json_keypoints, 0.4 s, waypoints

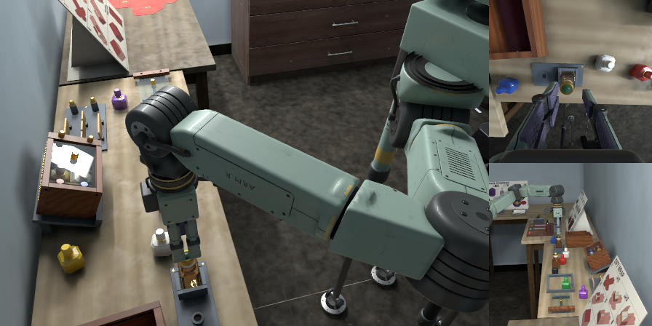R 679 -74 142, 0 0 -100, -26 -97 0, 40. Camera 804 322 699, -38 -62 -69, -85 52 0
{"arm": {"points": [678.9, -73.4, 262.3, 686.5, -44.9, 142.3, 670.9, -102.4, 142.4]}}

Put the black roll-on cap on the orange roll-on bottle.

{"arm": {"points": [656.2, -138.5, 300.3, 653.5, -107.4, 180.3, 658.9, -169.8, 180.3]}}
